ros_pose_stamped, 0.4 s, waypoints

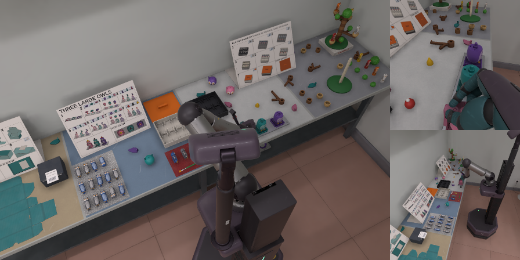R 473 -262 87, 57 -3 -82, -7 -100 -1, 0, tips 16 37 124, 16 56 125, 7 44 65, -10 41 57, -21 40 52. Base. Camera -399 366 1526, 54 -22 -81, -43 -90 -5
pose: {position: {x: 0.4733, y: -0.2625, z: 0.0869}, orientation: {x: 0.953, y: -0.033, z: 0.300, w: 0.008}}
gripper: {position: 0.0000}
thumb: {thumb_x: 0.0156, thumb_y: 0.0374, thumb_z: 0.1240}
index: {index_x: 0.0160, index_y: 0.0563, index_z: 0.1250}
middle: {middle_x: 0.0065, middle_y: 0.0438, middle_z: 0.0653}
ring: {ring_x: -0.0096, ring_y: 0.0411, ring_z: 0.0574}
little: {little_x: -0.0214, little_y: 0.0402, little_z: 0.0524}
base: {forward: 0.0000, left: 0.0000, turn_left: 0.000}

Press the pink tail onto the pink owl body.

pose: {position: {x: 0.4733, y: -0.2625, z: 0.0909}, orientation: {x: 0.955, y: -0.031, z: 0.295, w: 0.014}}
gripper: {position: 0.0035}
thumb: {thumb_x: 0.0155, thumb_y: 0.0339, thumb_z: 0.1241}
index: {index_x: 0.0149, index_y: 0.0610, index_z: 0.1251}
middle: {middle_x: 0.0065, middle_y: 0.0438, middle_z: 0.0668}
ring: {ring_x: -0.0096, ring_y: 0.0408, ring_z: 0.0589}
little: {little_x: -0.0213, little_y: 0.0400, little_z: 0.0538}
base: {forward: 0.0000, left: -0.0003, turn_left: 0.000}
